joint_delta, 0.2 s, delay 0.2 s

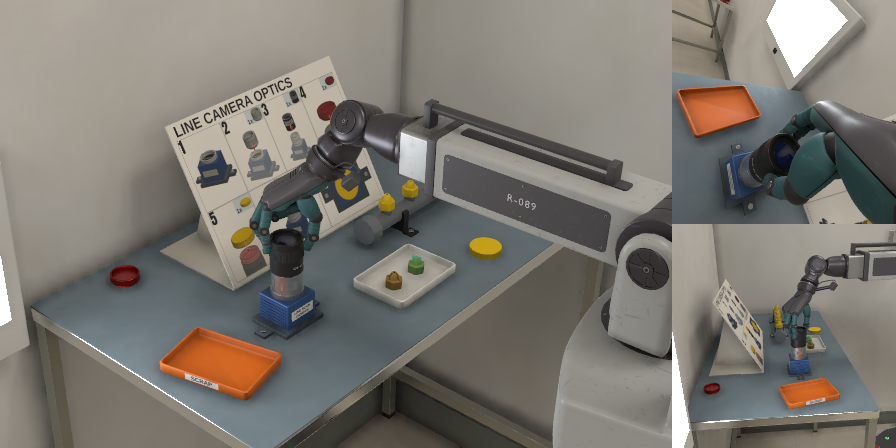R joints 9 90 37 27 -63 -48, 645 -10 148, 0 0 -100, 85 53 0, 48, tips 15 17 122, 24 79 123, 6 80 123, -8 29 64, -17 31 56. Torso joints 697. Camera -174 1270 1079, 43 -75 -51, -87 -50 1

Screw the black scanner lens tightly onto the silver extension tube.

R471500480390573708485t500517497i499495500m500489498r500500499l500500501
